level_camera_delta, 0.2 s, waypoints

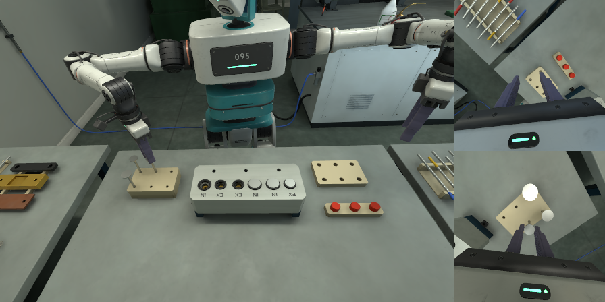R -312 536 525, 0 100 0, -64 0 77, 29. L 497 437 486, 0 100 0, -56 0 -83, 55. Base. Camera 664, -5 71 71, 100 7 0

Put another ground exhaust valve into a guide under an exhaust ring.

R500489500500500500472 L500500500500500500500 B500500500
